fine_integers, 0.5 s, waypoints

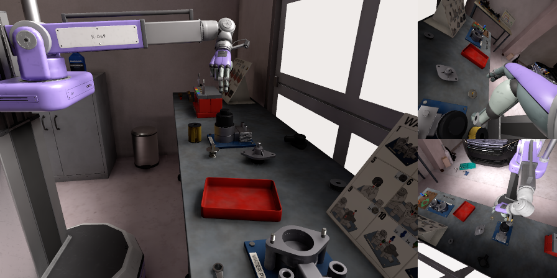R 691 19 249, 1 -1 -100, -20 -98 1, 90, tips 15 -5 122, 24 100 120, 6 100 123, -9 31 78, -18 32 70. Camera 596 -965 431, 3 93 -37, 100 -3 0
69093,1906,24921,31142,-3168,154,8982,1487,-496,12188,2363,9962,12040,606,10010,12286,-872,3136,7838,-1838,3179,7037

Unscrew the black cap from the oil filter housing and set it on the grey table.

69971,8272,17579,30437,-7474,25,8942,1459,-457,12208,2365,9980,12056,604,10013,12282,-881,3157,7762,-1799,3191,7074
